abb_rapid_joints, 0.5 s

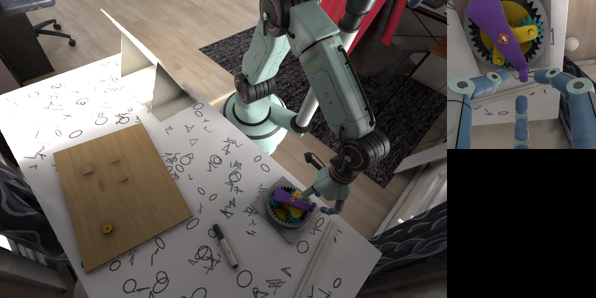R joints -59 9 105 -13 58 -63, 257 369 119, 0 2 -100, -61 79 2, 38, tips 0 -27 147, 23 13 147, -23 14 147. Torso joints 48. Base. Camera 686 252 753, -54 -26 -80, -54 84 9
MoveAbsJ [-58.6,9.2,105.4,-13.1,58.0,-63.1], vmax, fine, tool0;
g_MoveTo 38.1;
Set_thumb [0.0,-27.2,147.2];
Set_index [23.5,13.5,146.7];
Set_middle [-23.2,13.6,147.0];
Set_torso [47.9];
Set_base [0.0,0.0,0.0];

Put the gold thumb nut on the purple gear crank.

MoveAbsJ [-58.8,9.0,104.0,-13.5,60.7,-63.0], vmax, fine, tool0;
g_MoveTo 51.4;
Set_thumb [0.0,-36.5,149.0];
Set_index [32.0,18.3,148.7];
Set_middle [-32.1,18.2,149.0];
Set_base [-0.1,0.0,0.0];
